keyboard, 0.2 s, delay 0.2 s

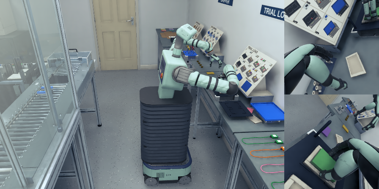R 637 809 1663, 2 100 2, -2 -2 100, 39, tips 12 11 104, 18 63 105, 3 63 105. L 652 735 1907, 0 100 0, -87 0 50, 67, tips 13 0 105, 18 -79 105, 3 -79 105. Base. Camera 877, -1 47 88, 100 3 0

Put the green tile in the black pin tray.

R> z5 thumb 0 -2 0 index 0 2 0 middle 0 2 0
